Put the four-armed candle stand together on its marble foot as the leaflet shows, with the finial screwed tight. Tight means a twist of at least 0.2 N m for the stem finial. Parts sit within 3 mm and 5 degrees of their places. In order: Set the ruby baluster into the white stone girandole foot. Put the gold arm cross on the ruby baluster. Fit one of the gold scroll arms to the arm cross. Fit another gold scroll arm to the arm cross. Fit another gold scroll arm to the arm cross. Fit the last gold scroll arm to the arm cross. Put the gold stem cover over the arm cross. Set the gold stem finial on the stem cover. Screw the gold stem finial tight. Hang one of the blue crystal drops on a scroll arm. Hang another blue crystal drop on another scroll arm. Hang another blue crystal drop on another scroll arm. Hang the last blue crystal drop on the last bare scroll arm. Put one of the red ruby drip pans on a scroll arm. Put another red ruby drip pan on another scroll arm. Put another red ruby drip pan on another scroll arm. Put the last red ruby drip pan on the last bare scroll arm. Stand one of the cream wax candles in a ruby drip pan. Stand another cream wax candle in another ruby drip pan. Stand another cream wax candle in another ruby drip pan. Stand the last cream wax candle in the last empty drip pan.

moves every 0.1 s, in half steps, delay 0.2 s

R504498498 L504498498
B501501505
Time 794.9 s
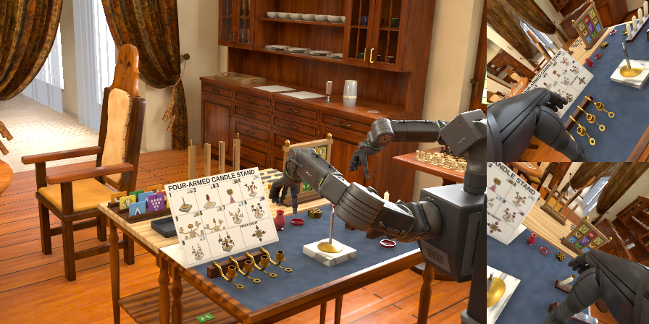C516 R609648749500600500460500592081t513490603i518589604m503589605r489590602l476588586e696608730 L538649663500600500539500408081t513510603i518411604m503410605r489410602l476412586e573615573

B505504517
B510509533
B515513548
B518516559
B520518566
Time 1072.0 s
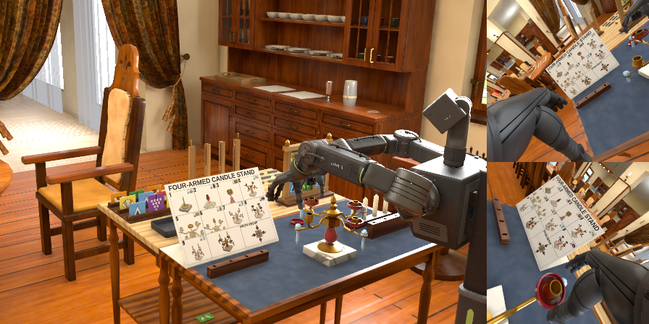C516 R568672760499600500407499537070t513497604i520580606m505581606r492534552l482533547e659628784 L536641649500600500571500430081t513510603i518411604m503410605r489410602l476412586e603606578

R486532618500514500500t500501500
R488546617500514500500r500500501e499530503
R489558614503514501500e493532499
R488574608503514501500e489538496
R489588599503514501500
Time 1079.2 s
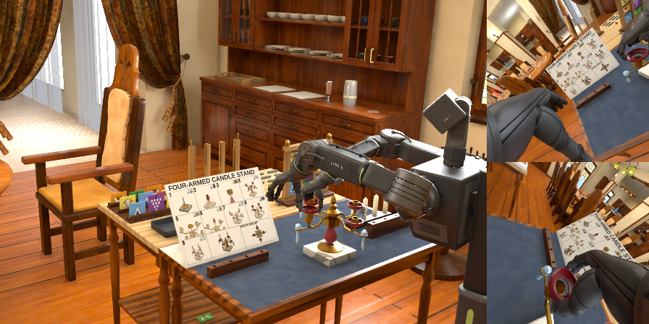C516 R562672716500600499401500512051t513508605i520572606m505572605r491534548l482534544e641625766 L536641649500600500571500430081t513510603i518411604m503410605r489410602l476412586e603606579

R503532501
hold
hold
hold
R504500500
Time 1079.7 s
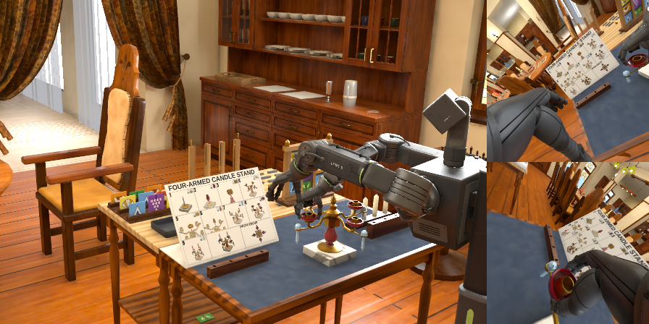C516 R562679716499600498401500512051t513508605i520572606m505572605r491534548l482534544e641629767 L536641649500600500571500430081t513510603i518411604m503410605r489410602l476412586e603606579

hold
Rt501515498r500501499
Rt501507500i500497500m500496500
R504500500t500499500i500501500m500501500r500499500
Rr500499500
Rt500499500i500502500m500502500
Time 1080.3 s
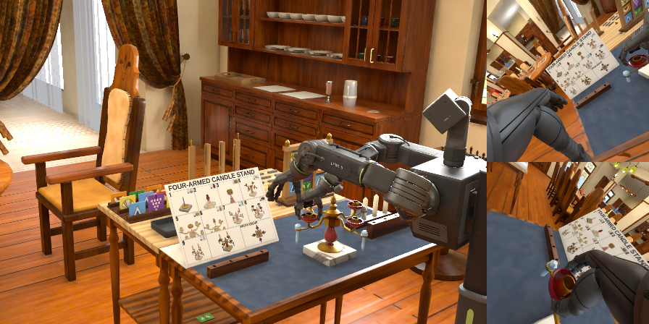C516 R562679716499600498401499512052t513508604i520572606m505572605r491535547l482534544e641629767 L536641649500600500571500430081t513510603i518411604m503410605r489410602l476412586e603606578

R502494499t500498500i500502500m500502500
R502486499t500497500i500503500m500503500
R502474499t500492500i500507500m500506500r500500503l500500501
R504460500i500505500l500499504
R506444504r500500506
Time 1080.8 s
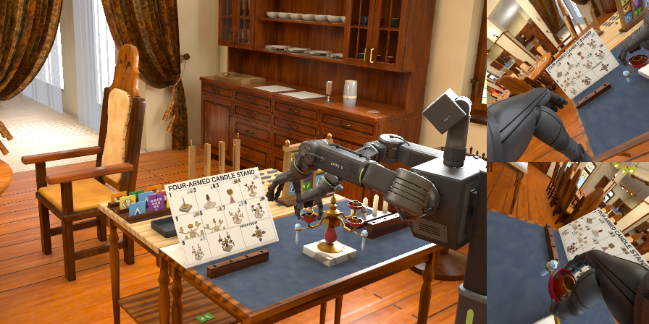C516 R562679716499600498401500512058t513505605i520575606m505575605r492534548l482534544e641629767 L536641649500600500571500430081t513510603i518411604m503410605r489410602l476412586e603606579

R508426509e510458502
R518414527
R534410548r500500502l500500501
R552424573l500500501e563446549
R568444595l501500501e582452562
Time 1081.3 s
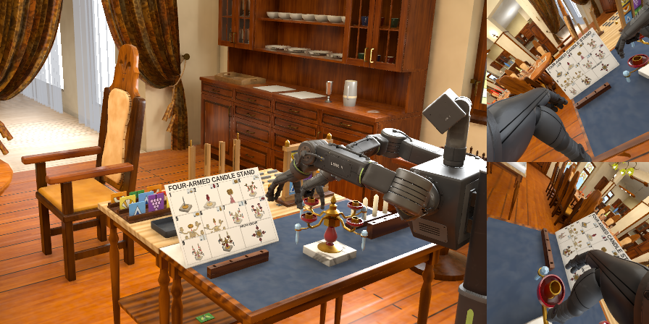C516 R563667718499600498401499512070t513498605i520580606m506580605r492534554l482533548e643622768 L536641649500600500571500430081t513510603i518411604m503410605r489410602l476412586e603606578

R577468610501500497500l501500501e597470571
R580490618l500500501e602492573
R581510620l500500501
R580522618
R581532615
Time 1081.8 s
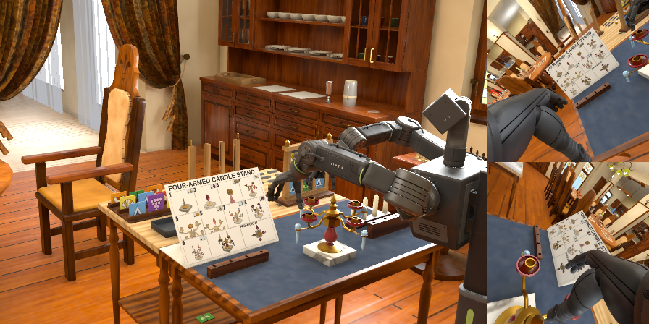C516 R576657738499600499401499512070t513498605i520580606m505580605r492534555l482532549e663615783 L536641649500600500571500430081t513510603i518411604m503410605r489410602l476412586e603606578

R581540615
R580544613502500499500
R577548610
R574552609
R573556608
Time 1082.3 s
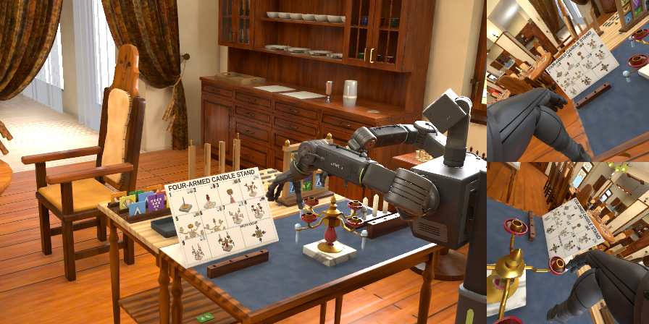C516 R590663760499600499401499512070t513498605i520580606m505580605r492534555l482532550e681622793 L536641649501600500571500430081t513510603i518411604m503410605r489410602l476412586e603606578

R575560607
R577560606
R576562604502500499500
R573566601
R565566589e562526492
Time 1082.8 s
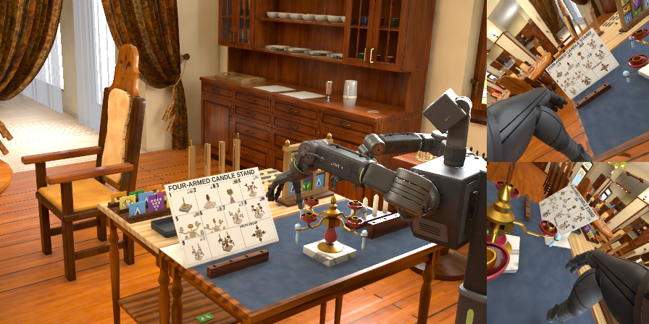C516 R605674782499600499401500511070t513498605i520580606m505580605r492534555l482532550e702631797 L536641649500600500571500430081t513510603i518411604m503410605r489410602l476412586e603606578

R553562571e545518493
R536546547
hold
R508510509
hold
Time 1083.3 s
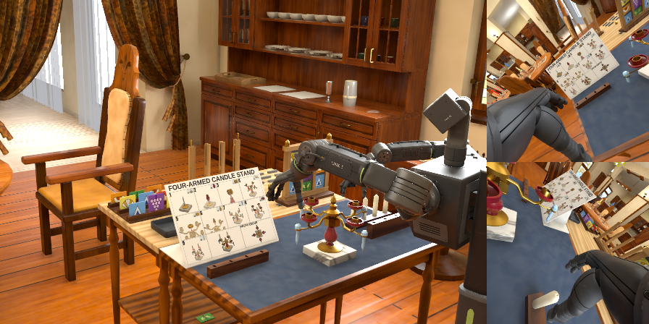C516 R617687799500600500401500511070t513498605i520580606m505580605r492534555l482532550e715636796 L536641649500600500571500430081t513510603i518411604m503410605r489410602l476412586e603606578

hold
R502502499i500501500
R502514499t500506500i500496500m500494500
R504530498t500512500i500490500m500489500
R503544497t500512500m500488500
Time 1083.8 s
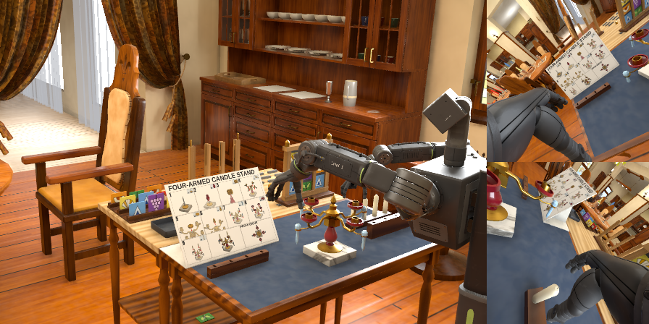C516 R618689800500600500401500511070t513498605i520581606m505580605r492534555l482532550e715637796 L536641649500600500571500430081t513510603i518411604m503410605r489410602l476412586e603606578

R502550495t500511500i500491500m500488500
R502548495t500509500i500490500m500495500
R503540497t500503500i500496500m500494500
R503526497t500503500i500495500
Rt500503499i500496499m500497499
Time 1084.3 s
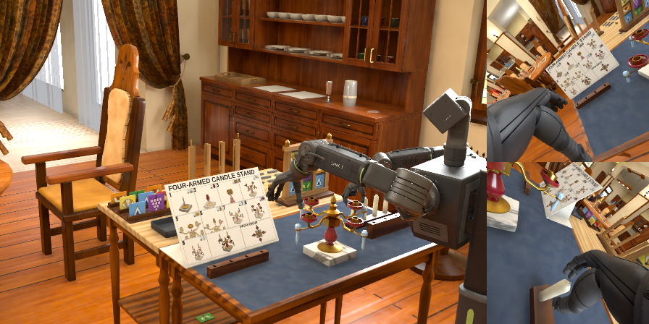C516 R618697799500600500401500511039t513514605i520565606m505565606r492534555l482532550e715640796 L536641649500600500571500430081t513510603i518411604m503410605r489410602l476412586e603606578

Rt501517497i499489498m500492498r500500498l500501499
Rt500503499i500497499m500498499r500500501l500500501
Rt500497501i500502501m500502501r500500501l500500501
Ri500505501m500504501r500500501
hold
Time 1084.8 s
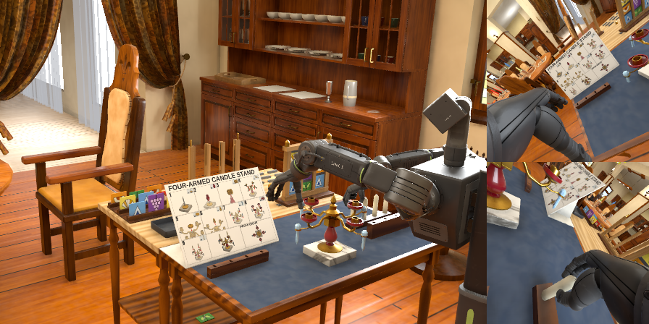C516 R618700799500600500401500511023t513523603i520558605m505558604r492534555l482533550e715641796 L536641649500600500571500430081t513510603i518411604m503410605r489410602l476412586e603606578

hold
Rt500504500i500496500m500497500
R503498501t500510500i500490500m500491500
Rt500513500i500487500m500488500
Rt500504499i500498499m500499499
Rt500507498i500497499m500498499r500500498l501500498
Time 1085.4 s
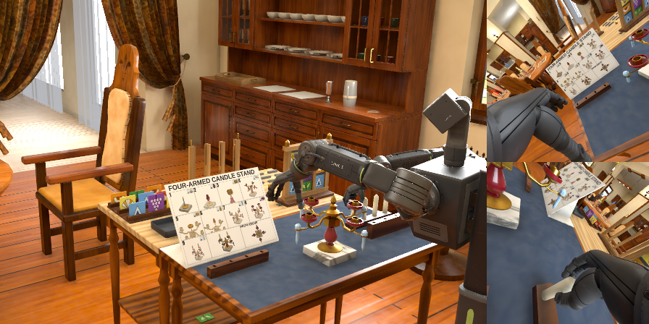C516 R618700799500600500401500511021t513522605i520556606m505556605r492534556l482533550e715641796 L536641649500600500571500430081t513510603i518411604m503410605r489410602l476412586e603606578

Rt500508497m500498498
Rt500506498m500497499r500500497
R502498499t500503499l500500498
R502492499r500500498l500500498
R502484499t501503499r500500498
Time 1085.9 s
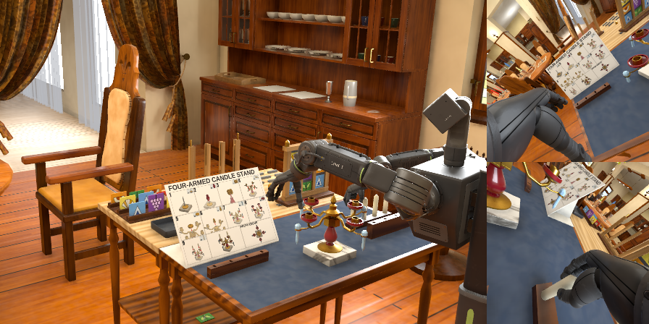C516 R618700799500600500401500511015t513527604i520553605m506555605r492534553l482533548e715641796 L536641649500600500571500430081t513510603i518411604m503410605r489410602l476412586e603606578

R502474499t501504499l500501499
R502466499
R500456500
R499446498r500501499l500501499
R491430489
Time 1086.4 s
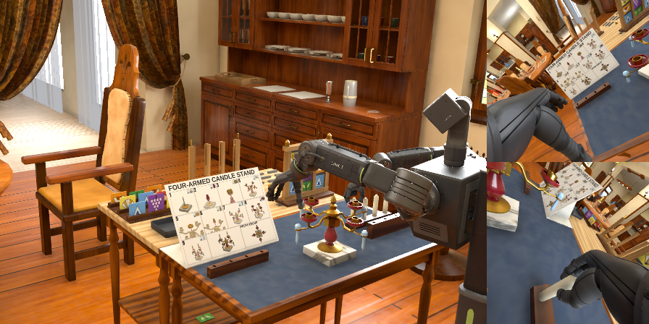C516 R618696799500600500401500512015t513526604i520553605m506554605r492534551l482534546e715640796 L536641649500600500571500430081t513510603i518411604m503410605r489410602l476412586e603606578

R479414477e479466503
R456402460e457460506
R437396447e435456507
R423400435e417454504
R418406427e406454500
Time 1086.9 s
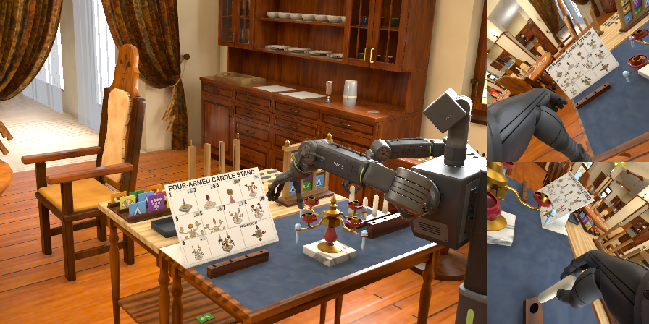C516 R612678794500600500401500511015t513526604i520553605m506554605r492535550l482534545e710633796 L536641649500600500571500430081t513510603i518411604m503410605r489410602l476412586e603606578

R414412424e401450493
R413414422
R410420419
R408424416
R405430413
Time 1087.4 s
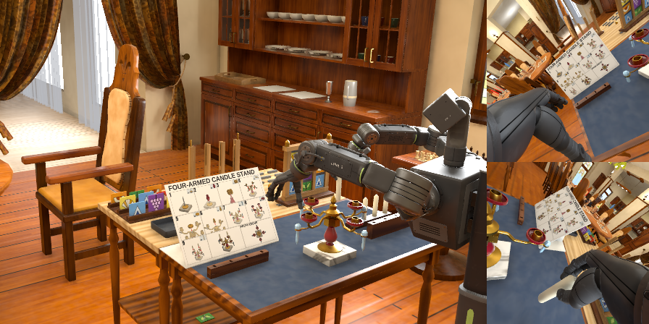C516 R596662781500600500401500512015t513526604i520553605m506554605r492535550l482534545e695625796 L536641649500600500571500430081t513510603i518411604m503410605r489410602l476412586e603606578

R403438414
R406450415t501505499e392462447
R412464419i499497499m500497499r500500499e399468444
R432490434t501506499r500501499l500500499
R454512455
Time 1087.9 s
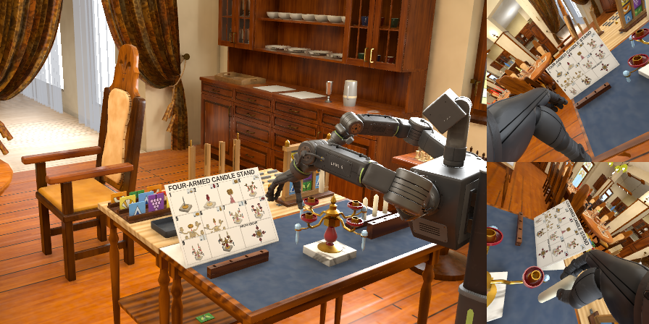C516 R574649762501600500401501511015t513526604i520553605m506554604r492535550l482534545e668615786 L536641649500600500571500430081t513510603i518411604m503410605r489410602l476412586e603606578

R476520476r500501499
hold
hold
hold
hold
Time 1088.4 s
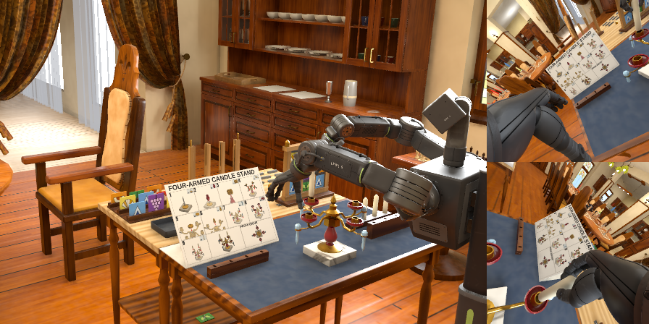C516 R568651756500600500401500512014t513526604i520552605m506554604r492536549l482534544e661615782 L536641649500600500571500430081t513510603i518411604m503410605r489410602l476412586e603606578

hold
hold
R505498502
hold
R505498502
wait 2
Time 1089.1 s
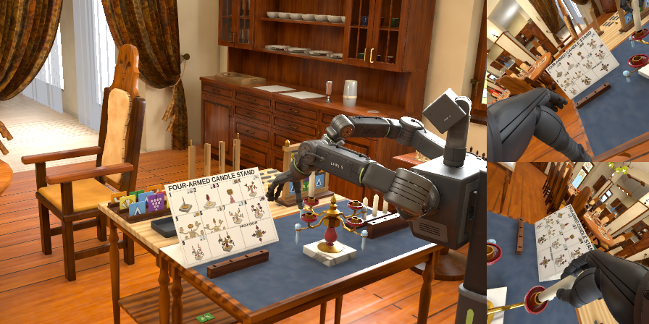C516 R568651756500600500401500511014t513526604i520552605m506554604r492536549l482534544e661616782 L536641649500600500571500430081t513510603i518411604m503410605r489410602l476412586e603606578

hold
R504506500497500499500
R506512499496500500500
R506518499
R504520500
R504516500
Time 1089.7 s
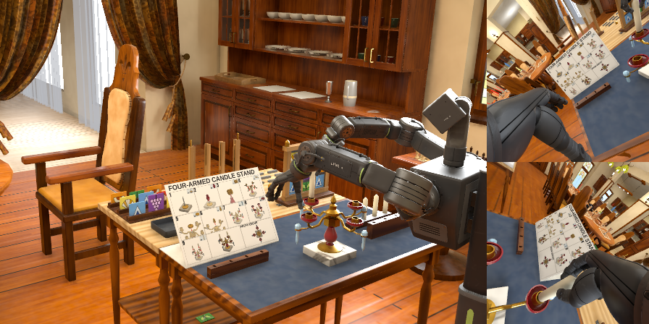C516 R568652756500600499401500511014t513526604i520552605m506554604r492536549l482534544e661616783 L536641649500600500571500430081t513510603i518411604m503410605r489410602l476412586e603606578

hold
hold
hold
hold
hold
hold
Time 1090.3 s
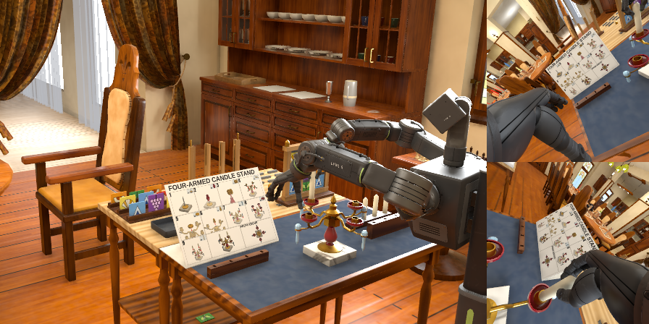C516 R568655756500600498401500511014t513526604i520552605m506554604r492536549l482534544e662618783 L536641649500600500571500430081t513510603i518411604m503410605r489410602l476412586e603606578

hold
hold
hold
hold
hold
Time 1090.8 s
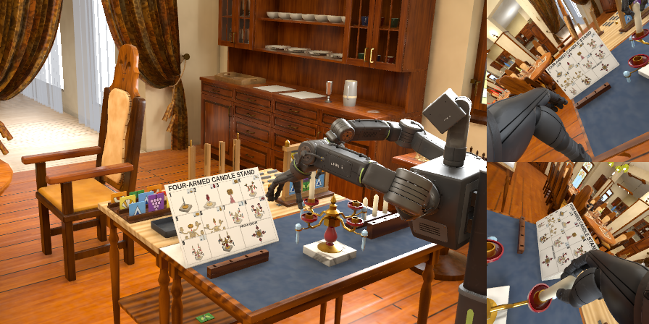C516 R568655757500600498401500511014t513526604i520552605m506554604r492536549l482534544e662618783 L536641649500600500571500430081t513510603i518411604m503410605r489410602l476412586e603606578

hold
hold
hold
hold
hold
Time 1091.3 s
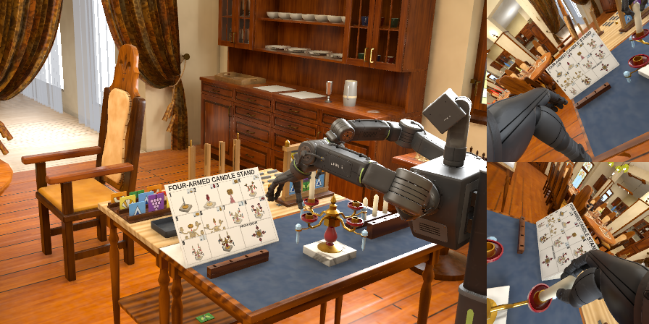C516 R568655757500600498401500511014t513526604i520552605m506554604r492536549l482534544e662618783 L536641649500600500571500430081t513510603i518411604m503410605r489410602l476412586e603606578

hold
hold
hold
hold
hold
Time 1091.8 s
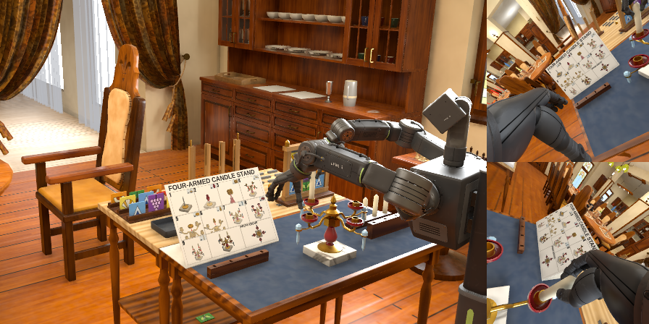C516 R568655757500600498401500511014t513526604i520552605m506554604r492536549l482534544e662618783 L536641649500600500571500430081t513510603i518411604m503410605r489410602l476412586e603606578

hold
hold
hold
hold
hold
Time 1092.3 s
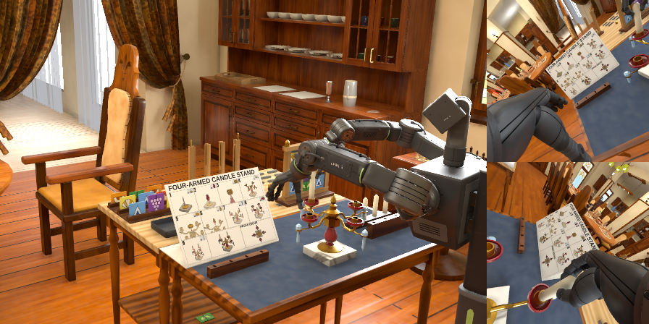C516 R568655756500600498401500511014t513526604i520552605m506554604r492536549l482534544e662618783 L536641649500600500571500430081t513510603i518411604m503410605r489410602l476412586e603606578

hold
hold
hold
hold
hold
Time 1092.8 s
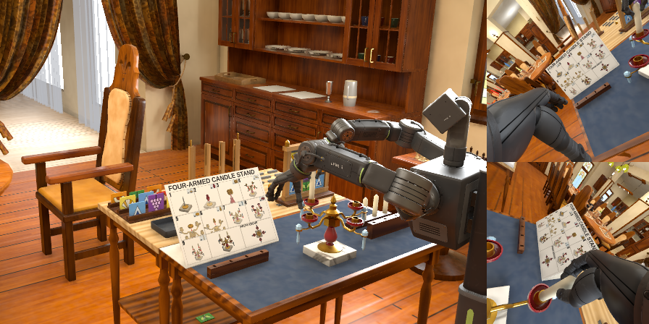C516 R568655756500600498401500511014t513526604i520552605m506554604r492536549l482534544e662618783 L536641649500600500571500430081t513510603i518411604m503410605r489410602l476412586e603606578

Rt500505499m499496499
hold
hold
Rt500507498
R502500499
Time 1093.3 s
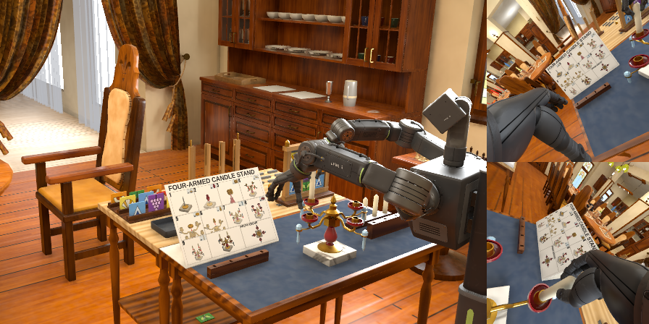C516 R568655756500600498401500511014t513526604i520552605m505553605r492536549l482534544e662618783 L536641649500600500571500430081t513510603i518411604m503410605r489410602l476412586e603606578

R504514498
R505526498
R505526498
hold
hold
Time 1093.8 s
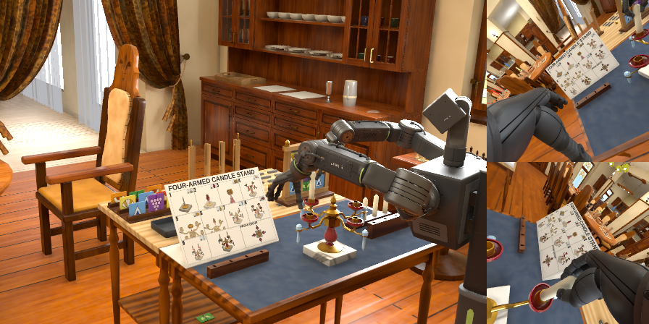C516 R568657756500600498401500511014t513526604i520552605m505553605r492536549l482534544e662619784 L536641649500600500571500430081t513510603i518411604m503410605r489410602l476412586e603606578

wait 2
Rt500505499
Rt500502500i500499500m500499500
Rt500499500i500501500m500501500
R504498500t500499500i500502500m500502500
R504488500t500498500i500502500m500502500
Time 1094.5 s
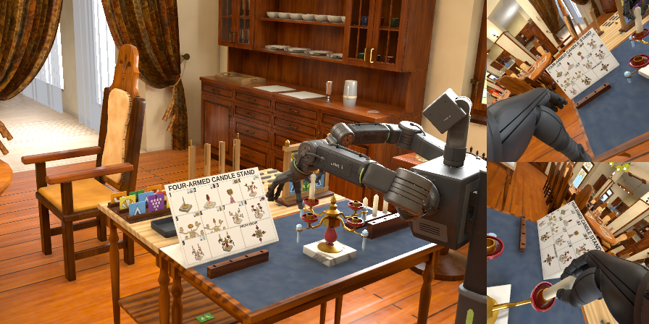C516 R569658756500600498401500511015t513525605i520553605m505554605r492536549l482534544e662620784 L536641649500600500571500430081t513510603i518411604m503410605r489410602l476412586e603606578

R504474500t500498500i500503500m500503500
R504454500t500494500i500506500m500506500r500500501l500500501
R504438500t500492500i500507500m500506500r500500502l500500502e500466489
R510428507i500506500r500498505l500500503
R521428517m501503500l501499504
R539442535
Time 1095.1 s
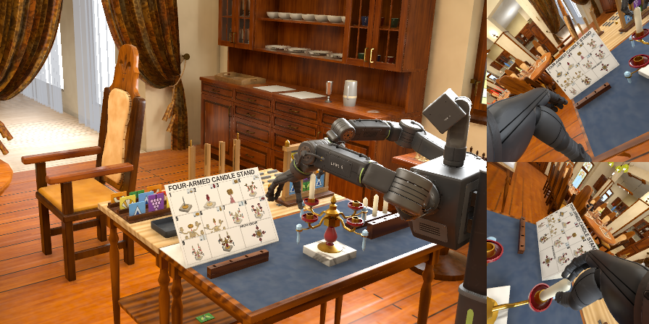C516 R569653756500600498401500511027t513520605i520559605m505560605r492536550l482534545e662617783 L536641649500600500571500430081t513510603i518411604m503410605r489410602l476412586e603606578

R561466554r500500502l500500501
R583494570l500500501
R598520579e597520547
R602540584r500500501
R602552584l500499501
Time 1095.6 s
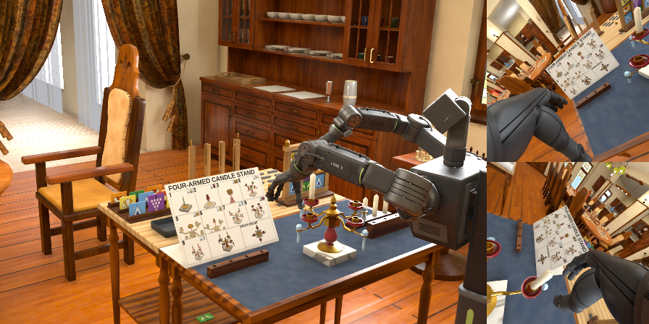C516 R577643764500600498401500512034t513516605i520562605m506563605r492534555l482534549e671614787 L536641649501600500571500430081t513510603i518411604m503410605r489410602l476412586e603606578

R601560580502500499500
R597566577
R597568576
R597572577501500497500e603542510
R597574576e604540502
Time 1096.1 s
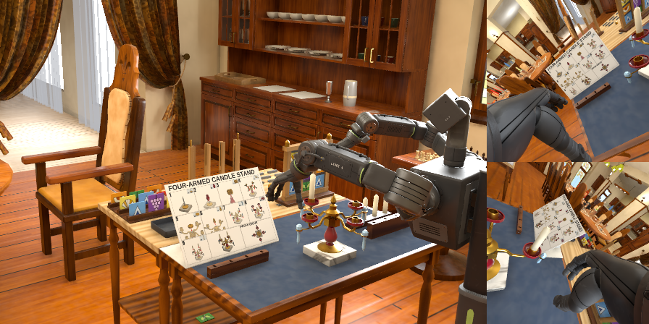C516 R597653780499600499401499512034t513516605i520562605m506563605r492534556l482533550e693622795 L536641649501600500571500430081t513510603i518411604m503410605r489410602l476412586e603606578

R594576574e597540497
R590578572e588538492
R588580571
R588584571502500499500
R584586566
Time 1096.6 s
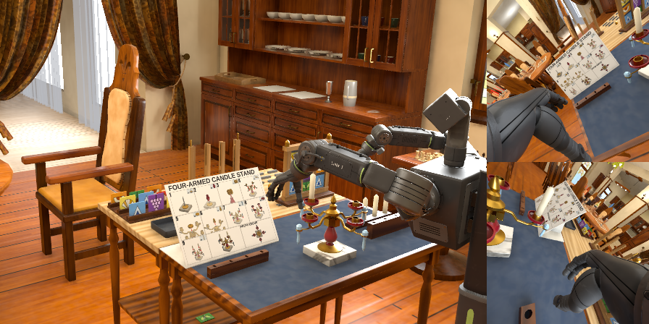C516 R615668796500600499401500511034t513516605i520562605m506563605r492534556l482533550e713631796 L536641649500600500571500430081t513510603i518411604m503410605r489410602l476412586e603606578

R571580556
R553568542
R533546525
R516524512
hold
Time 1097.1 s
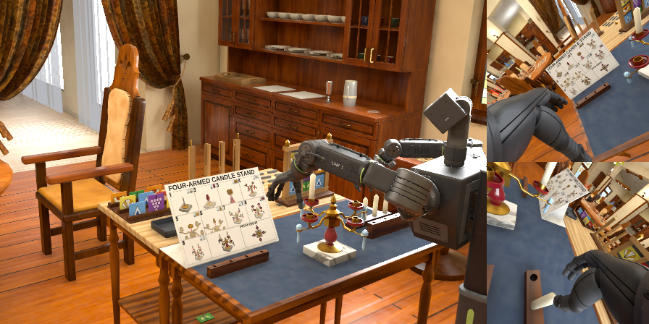C516 R631685809500600500401500511034t513516605i520562605m506563605r492534556l482533550e727637793 L536641649500600500571500430081t513510603i518411604m503410605r489410602l476412586e603606578

hold
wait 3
R499498498
hold
R499498498
hold
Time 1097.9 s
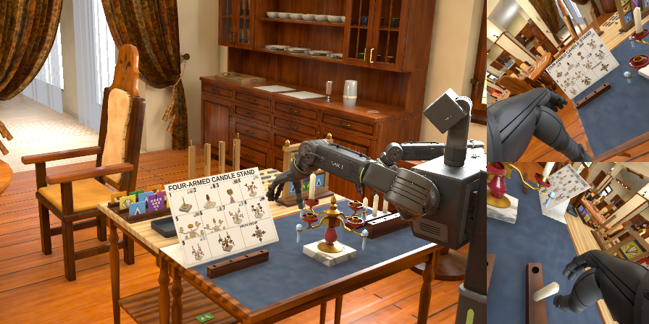C516 R632688810500600500401500511034t513516605i520562605m506563605r492534556l482533550e728638792 L536641649500600500571500430081t513510603i518411604m503410605r489410602l476412586e603606578

R501498497
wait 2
R501514497
R500532496
R500546496
R502552495
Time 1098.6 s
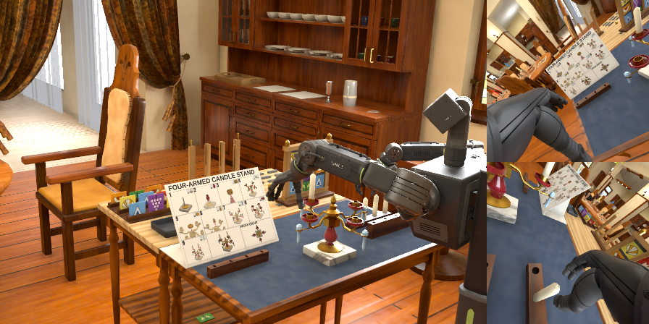C516 R632690810500600500401500511034t513516605i520562605m506563605r492534556l482533550e727639792 L536641649500600500571500430081t513510603i518411604m503410605r489410602l476412586e603606578

R502548495
R502542495
R501528497
hold
R502504499
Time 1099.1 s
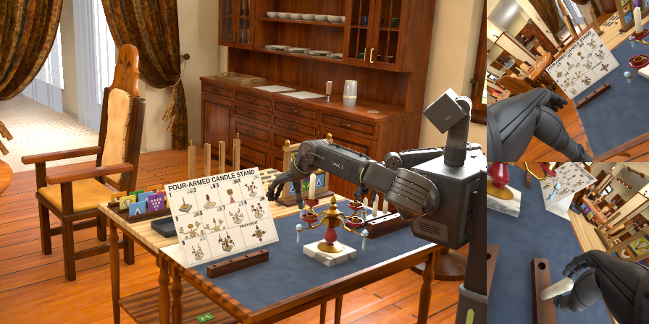C516 R632699809500600500401500511034t513516605i520562605m506563605r492534556l482533550e727641792 L536641649500600500571500430081t513510603i518411604m503410605r489410602l476412586e603606578

hold
hold
Rt500506500i500495500m500495500
Rt500512500i500489500m500490500
Rt500512500i500488500m500489500
R500498500t500504499i500496500m500497500
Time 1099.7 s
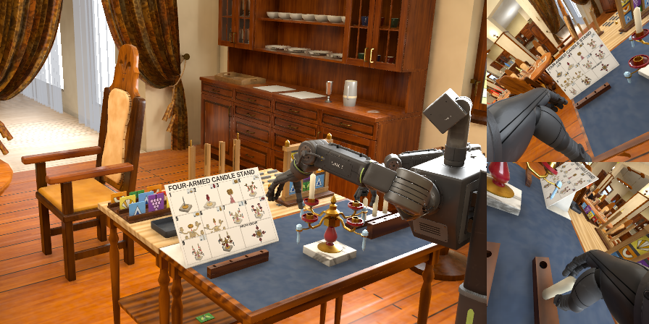C516 R632700809500600500401500511029t513519605i520560605m506560605r492534556l482533550e727642792 L536641649500600500571500430081t513510603i518411604m503410605r489410602l476412586e603606578

Rt500506498i500498499m499498499r500500499l500500499
Rt501508498i499498499m499498499r500500497l501500498
Rt501507498m500497499
Ri499497499m500496499l501500498
R502494499t500505499i500496499r500500498l501500498
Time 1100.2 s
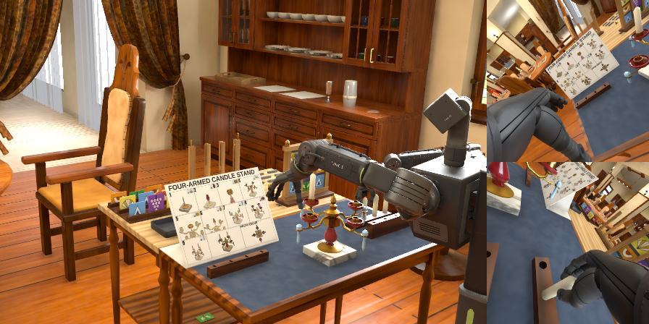C516 R632700809500600500401500511014t513527604i520553605m505555605r492534554l482533549e726642792 L536641649500600500571500430081t513510603i518411604m503410605r489410602l476412586e603606578

R501486497r500500498
R501476497r500500498l500500498
R501466497t500507498r500500498l500500498
R502456499e504482500
R501448497
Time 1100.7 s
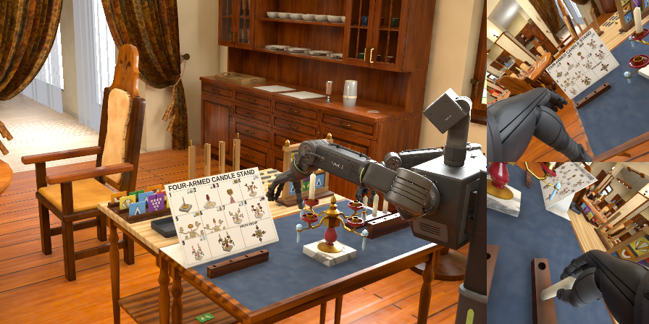C516 R632697809500600500401500512014t513526604i520552605m505554605r492534551l483533546e727641792 L536641649500600500571500430081t513510603i518411604m503410605r489410602l476412586e603606578

R496432486r499501499l500501499
R491418469
R483406446
R475400424
R468400407m500496498r500501499l500501499
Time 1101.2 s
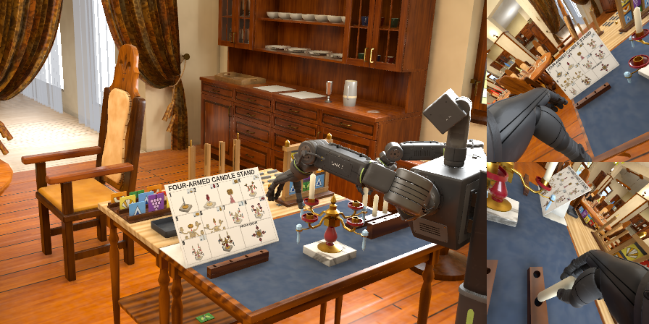C516 R631685807500600500401500511014t512527604i520552605m505554605r491534549l482534545e727637792 L536641649500600500571500430081t513510603i518411604m503410605r489410602l476412586e603606579

R464404398
R461410392e450458511
R458414390
R457418388
R456422386
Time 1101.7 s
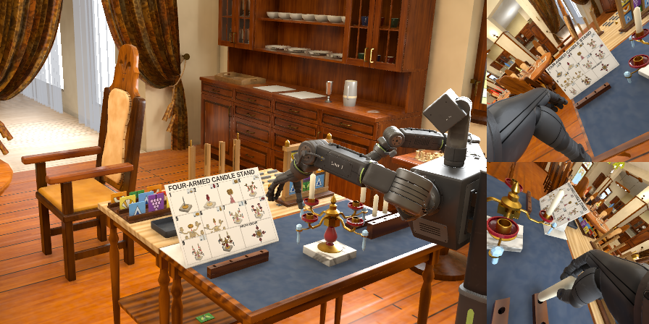C516 R623664785500600500401500512014t512527604i520552605m505554605r491535548l482535544e719629794 L536641649500600500571500430081t513510603i518411604m503410605r489410602l476412586e603606579

R456426386
R456434386e411444497
R458448385e412434488
R460464389e417426480
R469490409
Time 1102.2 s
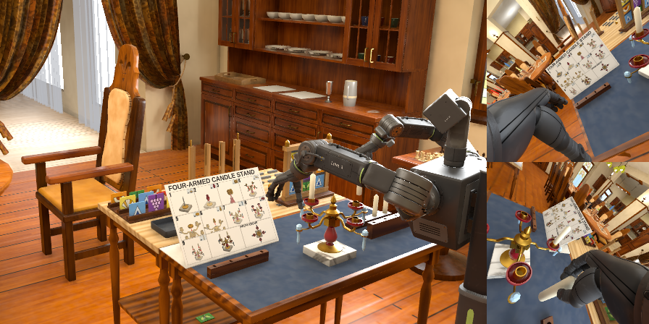C516 R614651765501600500401500512014t512527604i520552605m505554605r491535548l482535544e706621795 L536641649500600500571500430081t513510603i518411604m503410605r489410602l476412586e603606579

R479510437
R489516465
R498512486
hold
hold
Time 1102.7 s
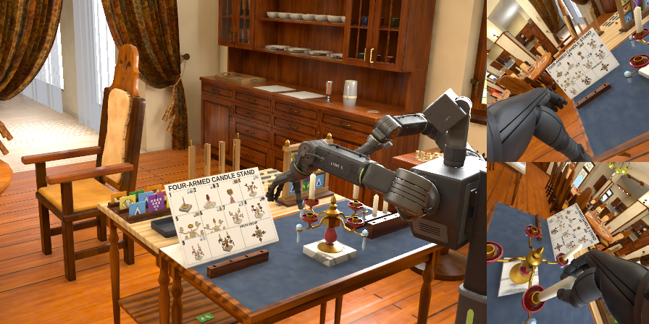C516 R608650750501600500401501512014t512527604i520552605m505554605r491535548l482535544e693612792 L536641649500600500571500430081t513510603i518411604m503410605r489410602l476412586e603606579

hold
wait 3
R505500502
hold
hold
hold
